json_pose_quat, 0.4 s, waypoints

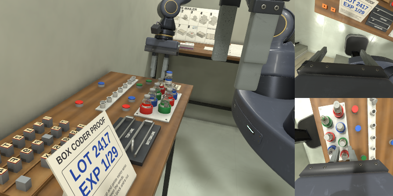R 399 -259 90, 6 22 -97, 96 -29 -1, 27. L 329 292 282, 0 0 -100, 0 -100 0, 110. Camera 425 597 353, 0 -92 -38, -100 -4 9
{"right": {"position": [0.399, -0.259, 0.090], "rotation": [0.070, -0.798, -0.592, -0.088], "gripper": 0.027}, "left": {"position": [0.329, 0.292, 0.282], "rotation": [0.001, -1.000, 0.000, 0.001], "gripper": 0.110}}

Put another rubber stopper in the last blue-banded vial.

{"right": {"position": [0.470, -0.353, 0.090], "rotation": [-0.066, -0.812, -0.571, 0.098]}}
